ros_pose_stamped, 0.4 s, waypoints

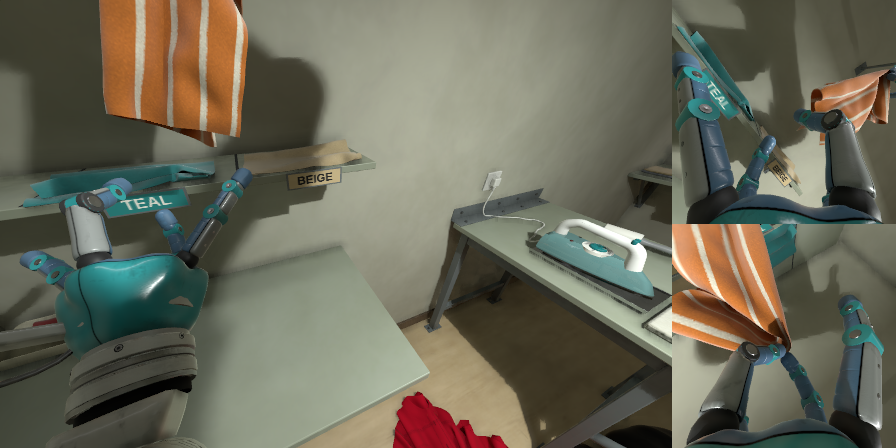R 473 10 1479, 68 47 -56, 46 32 83, 0, tips 0 -7 121, 76 0 122, 0 4 119, -76 0 122. L 395 86 1191, 91 12 40, -42 26 87, 33, tips 0 24 123, 96 0 109, 0 -23 123, -96 0 109. Base. Head -18 32. Camera 161 -28 1290, 81 -26 -53, -31 -95 0
right_pose: {position: {x: 0.4730, y: 0.0102, z: 1.4793}, orientation: {x: 0.411, y: 0.782, z: 0.414, w: 0.220}}
right_gripper: {position: 0.0000}
right_thumb: {thumb_x: 0.0000, thumb_y: -0.0071, thumb_z: 0.1209}
right_index: {index_x: 0.0756, index_y: 0.0000, index_z: 0.1215}
right_middle: {middle_x: 0.0000, middle_y: 0.0044, middle_z: 0.1187}
right_ring: {ring_x: -0.0756, ring_y: 0.0000, ring_z: 0.1217}
left_pose: {position: {x: 0.3949, y: 0.0859, z: 1.1910}, orientation: {x: 0.291, y: 0.465, z: 0.535, w: 0.643}}
left_gripper: {position: 0.0330}
left_thumb: {thumb_x: 0.0000, thumb_y: 0.0235, thumb_z: 0.1235}
left_index: {index_x: 0.0956, index_y: 0.0000, index_z: 0.1092}
left_middle: {middle_x: 0.0000, middle_y: -0.0229, middle_z: 0.1229}
left_ring: {ring_x: -0.0957, ring_y: 0.0000, ring_z: 0.1091}
base: {forward: 0.0000, left: 0.0000, turn_left: 0.000}
head: {pan: -0.314, tilt: 0.559}

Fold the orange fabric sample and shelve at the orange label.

right_pose: {position: {x: 0.4700, y: 0.0334, z: 1.4793}, orientation: {x: 0.425, y: 0.775, z: 0.410, w: 0.227}}
right_thumb: {thumb_x: 0.0000, thumb_y: 0.0158, thumb_z: 0.1022}
right_index: {index_x: 0.0764, index_y: 0.0000, index_z: 0.1210}
right_middle: {middle_x: 0.0000, middle_y: -0.0236, middle_z: 0.0933}
right_ring: {ring_x: -0.0755, ring_y: 0.0000, ring_z: 0.1221}
left_pose: {position: {x: 0.3986, y: 0.0742, z: 1.2043}, orientation: {x: 0.260, y: 0.382, z: 0.647, w: 0.606}}
left_gripper: {position: 0.0329}
left_thumb: {thumb_x: 0.0000, thumb_y: 0.0234, thumb_z: 0.1237}
left_index: {index_x: 0.0970, index_y: 0.0000, index_z: 0.1085}
left_middle: {middle_x: 0.0000, middle_y: -0.0231, middle_z: 0.1231}
left_ring: {ring_x: -0.0971, ring_y: 0.0000, ring_z: 0.1085}
base: {forward: -0.0001, left: 0.0000, turn_left: 0.000}
head: {pan: -0.314, tilt: 0.557}
